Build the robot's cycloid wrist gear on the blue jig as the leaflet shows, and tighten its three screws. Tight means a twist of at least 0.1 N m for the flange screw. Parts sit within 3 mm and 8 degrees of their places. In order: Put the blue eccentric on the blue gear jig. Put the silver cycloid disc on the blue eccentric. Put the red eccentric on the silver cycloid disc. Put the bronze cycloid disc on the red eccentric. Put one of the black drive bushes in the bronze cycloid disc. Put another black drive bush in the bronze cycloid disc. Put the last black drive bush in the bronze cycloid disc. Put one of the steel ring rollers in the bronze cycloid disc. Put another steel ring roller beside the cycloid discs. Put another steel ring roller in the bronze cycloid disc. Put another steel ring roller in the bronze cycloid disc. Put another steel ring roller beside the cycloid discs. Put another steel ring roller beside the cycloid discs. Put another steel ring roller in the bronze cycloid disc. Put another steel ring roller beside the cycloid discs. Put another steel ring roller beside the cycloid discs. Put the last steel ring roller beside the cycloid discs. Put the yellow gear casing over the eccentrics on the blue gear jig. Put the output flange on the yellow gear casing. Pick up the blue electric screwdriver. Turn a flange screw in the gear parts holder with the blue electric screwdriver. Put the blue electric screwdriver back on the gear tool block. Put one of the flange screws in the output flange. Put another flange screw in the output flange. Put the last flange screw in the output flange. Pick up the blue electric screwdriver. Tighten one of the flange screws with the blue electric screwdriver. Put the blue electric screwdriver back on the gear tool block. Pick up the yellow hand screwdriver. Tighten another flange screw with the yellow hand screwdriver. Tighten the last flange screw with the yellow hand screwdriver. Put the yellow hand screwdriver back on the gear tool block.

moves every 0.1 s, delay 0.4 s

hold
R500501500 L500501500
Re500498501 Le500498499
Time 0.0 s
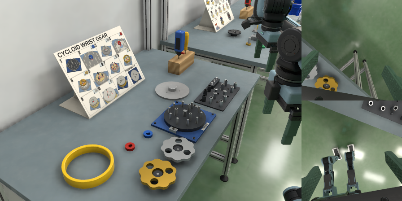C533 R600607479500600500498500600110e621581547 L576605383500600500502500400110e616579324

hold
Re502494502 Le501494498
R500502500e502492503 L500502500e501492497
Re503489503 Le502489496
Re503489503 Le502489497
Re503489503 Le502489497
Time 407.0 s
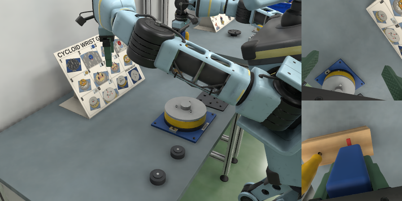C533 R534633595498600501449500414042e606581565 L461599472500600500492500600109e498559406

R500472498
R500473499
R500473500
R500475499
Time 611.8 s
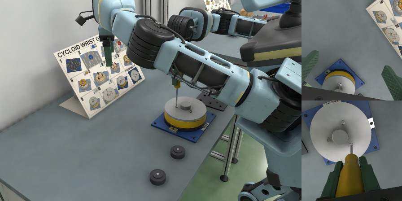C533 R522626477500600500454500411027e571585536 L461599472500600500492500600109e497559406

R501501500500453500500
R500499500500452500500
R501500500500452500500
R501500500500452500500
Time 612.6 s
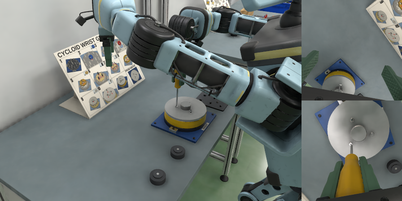C533 R523626477499600500582501442027e571583536 L461599472500600500492500600109e497559406

R500500500500452500500
R500500501500452500500
R501500500500452500500
R501500500500453500500
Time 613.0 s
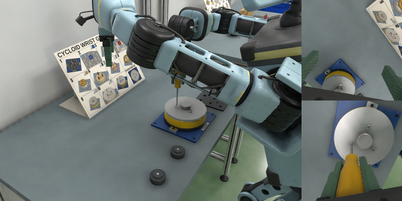C533 R523626477500600500599500511027e571584536 L461599472500600500492500600109e497559406

R500499501500453500500
R500499501500452500500
R500500501500453500500
R499500500500462499500e500496500
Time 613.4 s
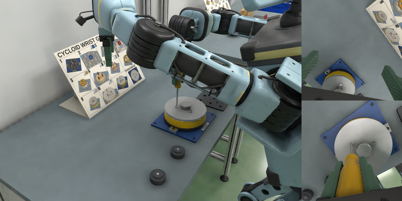C533 R523626477500600500568500573027e571585536 L461599472500600500492500600109e497559406

R499500500500472499500e501488501
R500502500500480500500
R502503501500487501500
R500503500500493500500
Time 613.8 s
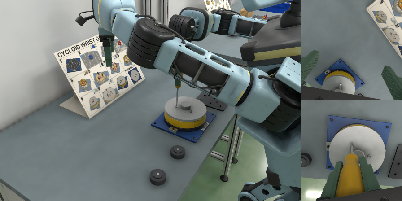C533 R523626477500600500509500600027e571585536 L461599472500600500492500600109e497559406

hold
hold
hold
hold
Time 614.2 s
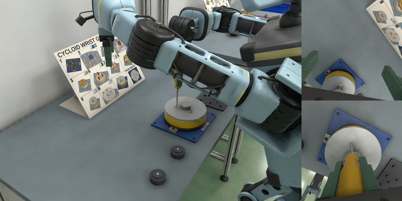C533 R523627477500600500487500599027e571583537 L461599472500600500492500600109e497559406

R500502500
R500505500
R500507499
R500507499
R501507500499504500500
R501507500499509500500
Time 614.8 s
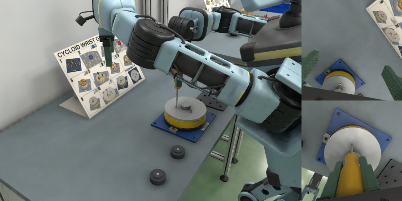C533 R523627477500600500487500599027e571583536 L461599472500600500492500600109e497559406

R501506499499516500500
R500506499499522499500
R500506499499530499500
R500506499499536499500
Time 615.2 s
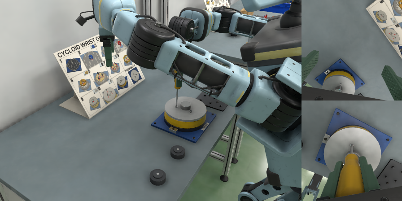C533 R523627477499600500491500600027e571583537 L461599472500600500492500600109e497559406

R501506499499539500500
R501506499499540500500
R499506499499540499500
R499506499499540499500
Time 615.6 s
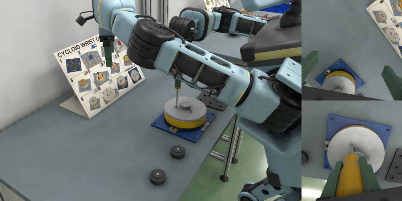C533 R523627477499600501528499596027e571583536 L461599472500600500492500600109e497559406

R500506499499540500500
R500506499499540500500
R500506499499540500500
R500506499499540500500
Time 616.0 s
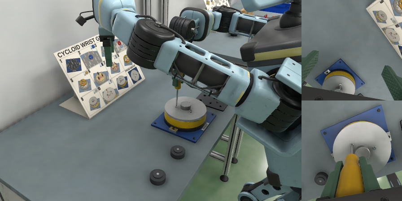C533 R523627477500600501576500565027e571582536 L461599472500600500492500600109e497559406

R500507499499539500500
R500506500498539500500
R500506500498540500500
R500506499499540500500
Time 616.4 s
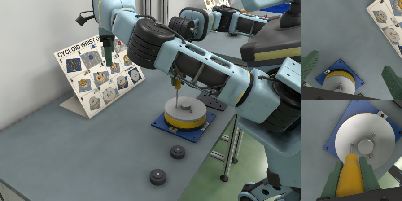C533 R523627477500600501599500511027e571582536 L461599472500600500492500600109e497559406

R500507499499540500500
R500506499499540500500
R500506499499540500500
R498506499499540499500
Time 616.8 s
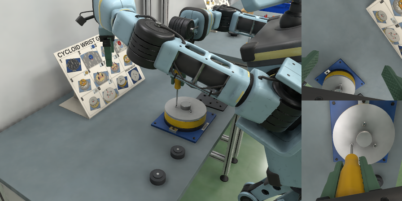C533 R523627477499600501589501454027e571581536 L461599472500600500492500600109e497559406

R500506499499540500500
R499506499499540500500
R499506499499539500500
R499506499499539500500
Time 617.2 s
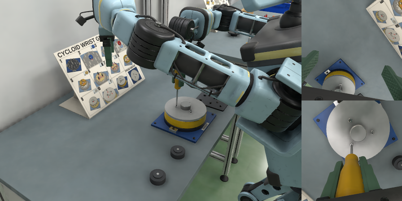C533 R523628477499600501548501413027e571581536 L461599472500600500492500600109e497559406

R500506499499540501500
R501506501498540501500
R500507501498540500500
R500506500499540500500
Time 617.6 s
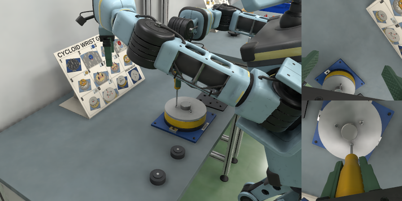C533 R523628477500600502492502400027e571580536 L461599472500600500492500600109e497559406

R500507499500540500500
R500506500499540500500
R500507500499540500500
R500506500499539500500
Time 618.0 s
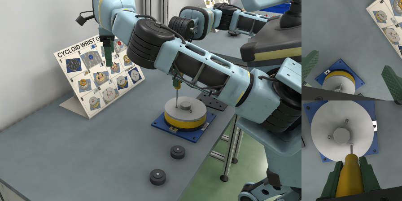C533 R523628477500600501438500422027e572579536 L461599472500600500492500600109e497559406

R500506500499534500500
R500506500499526500500
R500506500499515500500
hold
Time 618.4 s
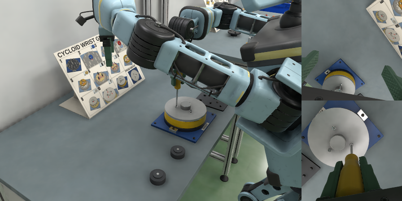C533 R523628477500600501405500469027e572578536 L461599472500600500492500600109e497559406

hold
R500503499
R500500499
R499498500499496499500
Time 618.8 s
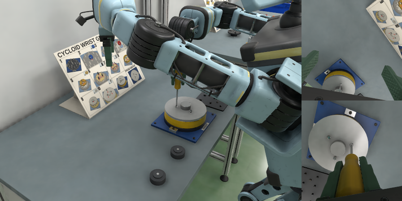C533 R523628478500600501400500500027e572578537 L461599472500600500492500600109e497559406

R499496500499490499500
R500497499500483500500
R501499500500477501500
R500500500500467500500
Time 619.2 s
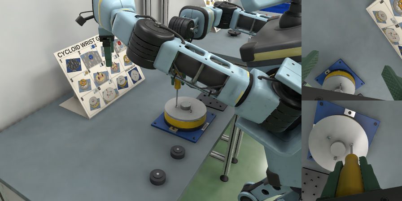C533 R523627477500600500400500498027e572578537 L461599472500600500492500600109e497559406

R500500500500458500500
R499501499500453500500
R500501500500452500500
R500500500500452500500
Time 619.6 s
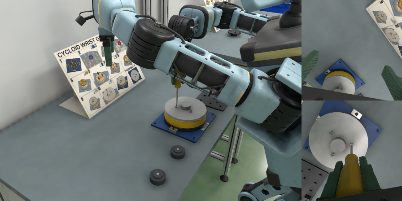C533 R523626477500600500407500463027e572579537 L461599472500600500492500600109e497559406

R500500499500452500500
R500500499500452500500
R500500499500452500500
R500500500500452500500
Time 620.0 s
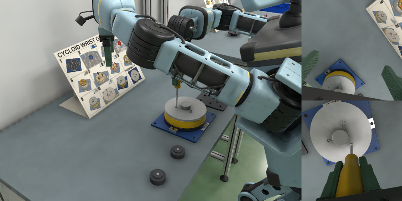C533 R523627477500600500454500411027e571580536 L461599472500600500492500600109e497559406

R499500500500452500500
R500500500500453500500
R501500499500453500500
R501500499500452500500
